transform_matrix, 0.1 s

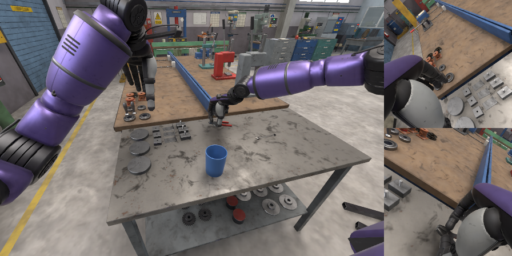R 969 -382 41, 0 16 -99, 100 7 1, 3, tips 29 60 195, 31 103 197, 11 76 113, -17 72 101, -37 71 91. L 827 -12 329, 0 0 -100, -100 0 0, 168, tips 26 19 216, 37 -182 218, 7 -183 219, -22 -184 213, -49 -181 180. Camera 146 -23 601, 80 -21 -56, -25 -97 0
right matrix: -0.073 0.997 -0.005 0.969 0.984 0.073 0.164 -0.382 0.164 0.007 -0.986 0.041; gripper: 0.003; thumb: 0.029 0.060 0.195; index: 0.031 0.103 0.197; middle: 0.011 0.076 0.113; ring: -0.017 0.072 0.101; little: -0.037 0.071 0.091
left matrix: 0.001 -1.000 -0.002 0.827 -1.000 -0.001 0.000 -0.012 0.000 0.002 -1.000 0.329; gripper: 0.168; thumb: 0.026 0.019 0.216; index: 0.037 -0.182 0.218; middle: 0.007 -0.183 0.219; ring: -0.022 -0.184 0.213; little: -0.049 -0.181 0.180

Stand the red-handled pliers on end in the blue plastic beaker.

right matrix: -0.109 0.994 -0.007 0.960 0.939 0.105 0.329 -0.385 0.328 0.029 -0.944 0.090; gripper: 0.000; thumb: 0.031 0.078 0.188; index: 0.034 0.085 0.189; middle: 0.011 0.078 0.110; ring: -0.018 0.074 0.098; little: -0.037 0.073 0.089
left matrix: 0.001 -1.000 -0.001 0.827 -1.000 -0.001 0.000 -0.012 0.000 0.001 -1.000 0.329; thumb: 0.026 0.018 0.216
